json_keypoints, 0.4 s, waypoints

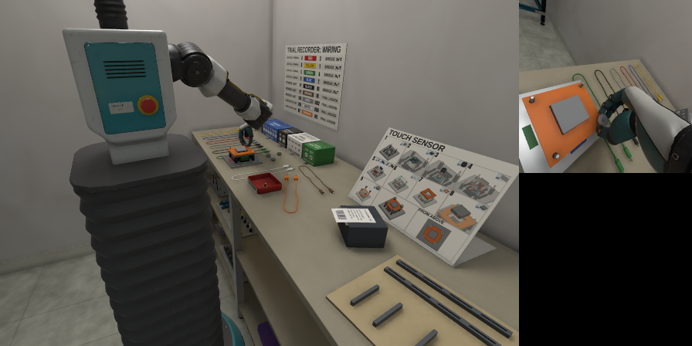R 453 -567 78, 0 0 -100, 91 42 0, 19, tips 15 29 124, 24 63 125, 6 63 125, -10 40 65, -21 39 58. Base. Camera -815 46 534, 80 -44 -41, -48 -88 -1
{"arm": {"points": [453.0, -566.9, 197.8, 435.0, -575.2, 77.9, 470.6, -558.7, 77.8], "thumb": [15.4, 28.8, 124.3], "index": [23.9, 63.1, 125.3], "middle": [6.3, 63.0, 125.2], "ring": [-10.1, 40.0, 64.8], "little": [-21.3, 39.0, 58.4]}, "base": [0.0, 0.0, 0.000]}

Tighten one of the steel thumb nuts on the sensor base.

{"arm": {"points": [452.7, -567.9, 197.6, 440.0, -567.1, 77.7, 464.2, -567.7, 77.5], "thumb": [16.4, 37.8, 122.3], "index": [23.4, 59.0, 123.9], "middle": [6.3, 59.8, 123.8], "ring": [-10.1, 39.9, 60.6], "little": [-20.3, 40.0, 54.1]}, "base": [-0.1, -0.3, -0.001]}
